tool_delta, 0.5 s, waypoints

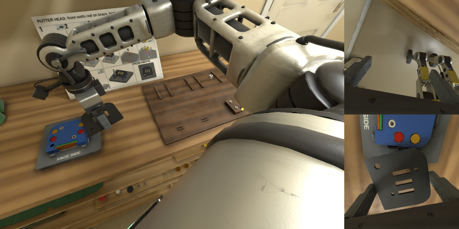R -233 355 285, 1 100 1, -63 0 78, 99. L -434 206 -117, 0 100 0, 77 0 64, 110. Base. Head -44 51. Camera 430, 0 78 63, 100 0 0

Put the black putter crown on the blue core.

R601531504500501532490 L500500500500500500500 B500500500 E501500
